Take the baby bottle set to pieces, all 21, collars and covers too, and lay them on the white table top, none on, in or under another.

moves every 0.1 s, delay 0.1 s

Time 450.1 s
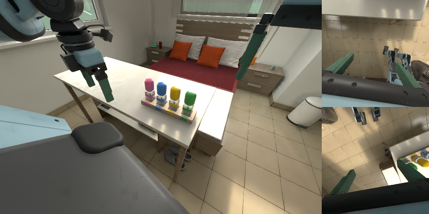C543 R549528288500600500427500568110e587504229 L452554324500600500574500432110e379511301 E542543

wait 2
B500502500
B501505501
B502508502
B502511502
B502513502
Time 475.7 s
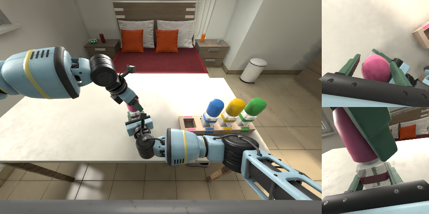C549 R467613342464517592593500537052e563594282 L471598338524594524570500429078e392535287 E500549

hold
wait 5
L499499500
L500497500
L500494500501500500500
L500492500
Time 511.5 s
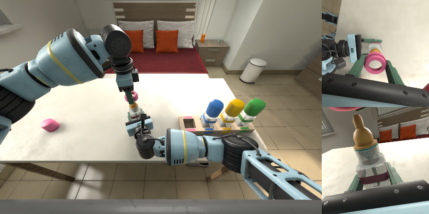C549 R467614342464517592593500537052e562594282 L469584336500600500482500598053e406546294 E500549

L500497501
hold
hold
L481499502500503501500
L461499505500505501500
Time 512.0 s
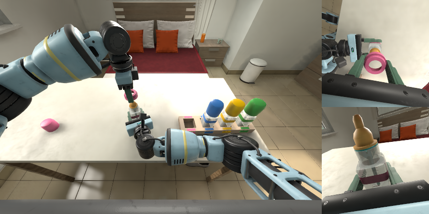C549 R467614342464517592593500537052e562594282 L468583336500600500483500598053e406544294 E500549

L451501507500505500500
L452504507500505500500
L454508507500504500500e473501484
L454512507500503500500
L455516507500503501500
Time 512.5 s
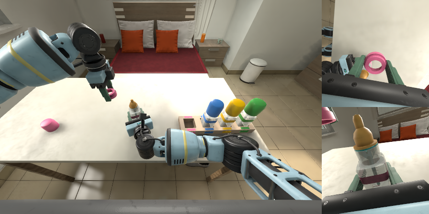C549 R467614342464517592593500537052e562594282 L443585340500600500491500600053e391545287 E500549

L457519506
L458520506500502500500
L458520506500502500500
L458520506500502500500e486504486
L457521506500502500500e487503487
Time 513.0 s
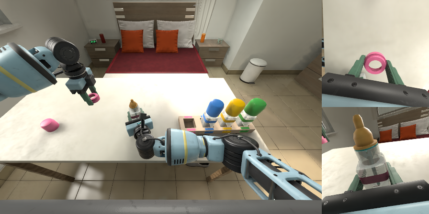C549 R467614342464517592593500537052e562594282 L420595344500600500496500600053e381549279 E500549

L457521506500502500500
L457523505500502501500
L457520506501502501500
L458520505
L461522505500502500500
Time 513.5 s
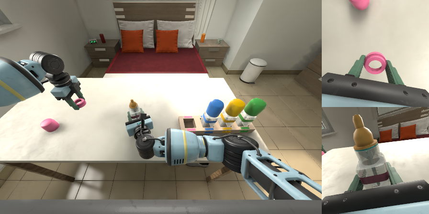C549 R467614342464517592593500537052e562594282 L396607347499600500499500600053e375552273 E500549

L467525504
L480529503
L492529501e502508500
L499524500
L501517500
